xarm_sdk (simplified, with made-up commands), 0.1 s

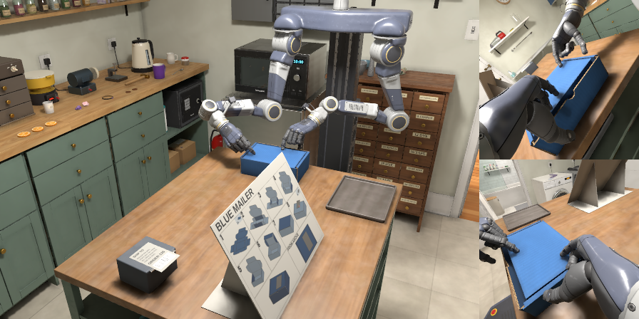R 423 -218 969, -43 55 -72, 77 64 3, 50, tips 15 1 125, 13 89 125, 6 44 74, -10 41 66, -22 39 60. L 326 -79 953, 30 -17 -94, -81 47 -34, 51, tips 15 -2 125, 15 -92 125, 7 -43 74, -10 -41 66, -21 -39 60. Base. Camera 1801 470 1685, -79 -42 -45, -47 88 -2
right.set_servo_cartesian([423.0, -217.8, 969.3, 177.5, -44.1, 131.2])
right.set_gripper_position(444)
right.move_thumb(14.8, 1.4, 124.7)
right.move_index(12.6, 89.4, 125.2)
right.move_middle(6.3, 43.7, 74.0)
right.move_ring(-9.7, 40.5, 66.2)
right.move_little(-21.6, 39.2, 60.0)
left.set_servo_cartesian([326.2, -78.7, 953.2, -159.8, 0.1, -120.1])
left.set_gripper_position(451)
left.move_thumb(15.3, -1.6, 124.6)
left.move_index(15.0, -91.6, 125.5)
left.move_middle(6.6, -43.4, 74.5)
left.move_ring(-10.4, -40.6, 66.1)
left.move_little(-21.3, -38.6, 59.7)
base.move(0.0, 0.0, 0.0)

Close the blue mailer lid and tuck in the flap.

right.set_servo_cartesian([423.2, -218.2, 969.1, 177.9, -44.0, 130.7])
right.set_gripper_position(446)
right.move_thumb(15.0, 1.9, 124.8)
right.move_index(13.9, 89.7, 125.2)
right.move_middle(6.3, 43.7, 73.7)
right.move_ring(-9.7, 40.5, 66.3)
right.move_little(-21.4, 39.2, 60.1)
left.set_servo_cartesian([326.5, -78.6, 951.3, -159.9, 0.2, -120.1])
left.set_gripper_position(449)
left.move_thumb(16.2, -1.2, 124.6)
left.move_index(14.7, -91.8, 125.5)
left.move_middle(6.6, -43.4, 74.6)
left.move_ring(-10.5, -40.7, 66.1)
left.move_little(-20.9, -38.5, 59.6)
